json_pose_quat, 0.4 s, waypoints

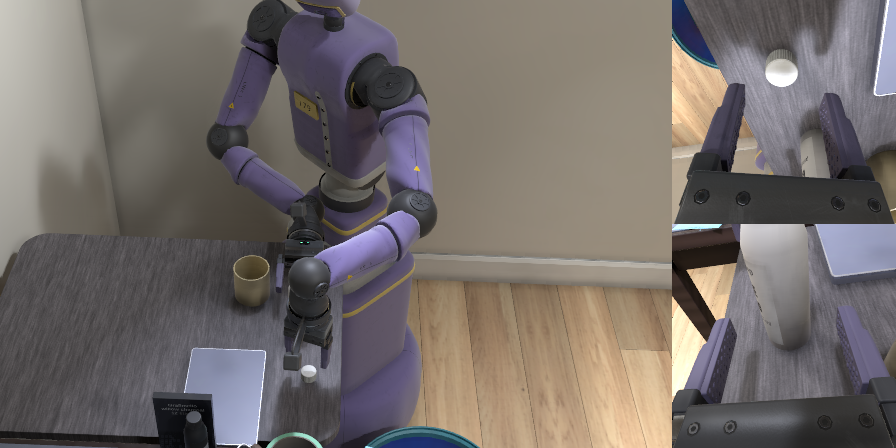R 328 215 58, 71 69 -12, 70 -72 0, 68. L 426 339 58, 0 0 -100, 43 -90 0, 50. Camera 1087 1039 1211, -53 -52 -67, -72 69 3
{"right": {"position": [0.328, 0.215, 0.058], "rotation": [0.250, -0.693, -0.280, -0.616], "gripper": 0.068}, "left": {"position": [0.426, 0.339, 0.058], "rotation": [0.000, -0.975, -0.221, -0.001], "gripper": 0.050}}

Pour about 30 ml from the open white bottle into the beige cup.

{"right": {"position": [0.361, 0.247, 0.049], "rotation": [0.254, -0.694, -0.278, -0.614]}, "left": {"position": [0.425, 0.340, 0.025]}}
